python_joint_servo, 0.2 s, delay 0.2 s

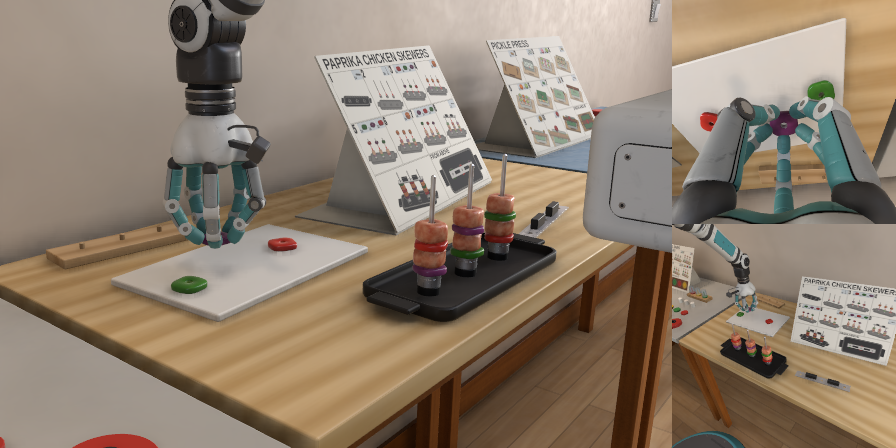R joints -5 52 82 0 45 -21, 679 55 66, 0 0 -100, 90 44 0, 30, tips 0 -22 146, 23 -8 146, 14 19 146, -14 19 147, -22 -7 146. Torso joints 780. Base. Camera 17 628 334, 61 -74 -29, -77 -63 0
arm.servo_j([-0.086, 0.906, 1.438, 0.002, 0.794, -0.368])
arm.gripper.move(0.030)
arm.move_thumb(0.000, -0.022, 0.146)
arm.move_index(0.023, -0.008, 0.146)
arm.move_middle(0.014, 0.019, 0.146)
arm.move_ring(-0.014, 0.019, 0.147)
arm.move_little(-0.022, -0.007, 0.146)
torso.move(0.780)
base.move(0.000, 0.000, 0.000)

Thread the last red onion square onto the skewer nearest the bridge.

arm.servo_j([0.000, 0.759, 1.645, -0.001, 0.735, -0.386])
arm.gripper.move(0.015)
arm.move_thumb(0.000, -0.017, 0.144)
arm.move_index(0.016, -0.005, 0.143)
arm.move_middle(0.009, 0.013, 0.143)
arm.move_ring(-0.009, 0.012, 0.143)
arm.move_little(-0.016, -0.006, 0.143)
